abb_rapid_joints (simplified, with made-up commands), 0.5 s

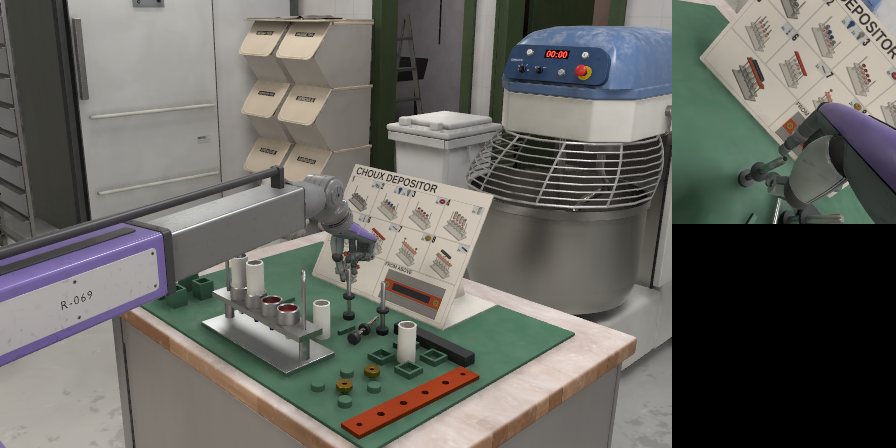R joints -13 90 295 -1 -53 2, 914 207 1016, 0 0 -100, 98 20 0, 8, tips 15 29 122, 16 69 123, 6 34 82, -8 30 74, -18 31 66. Torso joints 712. Base. Camera -36 -784 1550, 65 70 -30, 74 -68 0
MoveAbsJ [-12.6,90.4,294.8,-0.9,-53.2,1.5], v10, fine, tool0;
g_MoveTo 7.9;
Set_thumb [15.1,28.8,122.3];
Set_index [15.5,69.1,123.1];
Set_middle [6.1,34.3,82.2];
Set_ring [-8.1,30.1,74.2];
Set_little [-17.5,31.1,66.1];
Set_torso [711.7];
Set_base [0.0,0.0,0.0];

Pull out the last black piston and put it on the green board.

MoveAbsJ [-15.2,96.0,275.5,-2.7,-58.8,4.4], v200, fine, tool0;
g_MoveTo 8.5;
Set_thumb [15.2,28.3,122.5];
Set_index [15.5,67.5,123.1];
Set_middle [6.3,35.8,86.4];
Set_ring [-8.7,31.2,77.2];
Set_little [-17.9,32.6,71.0];
Set_base [0.0,-0.2,0.0];
